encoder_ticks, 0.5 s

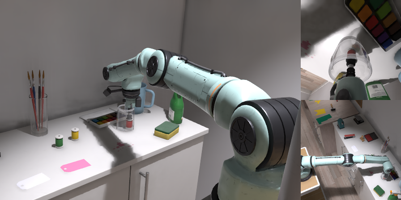R joints 21 85 15 29 -17 65 -73, 979 -365 47, 2 -1 -100, 87 -50 2, 0. Camera 0 516 627, 66 -67 -35, -69 -72 7
2293,3020,2224,2376,1851,2793,1215,0

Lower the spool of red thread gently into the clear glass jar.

2292,3020,2223,2378,1851,2791,1216,40
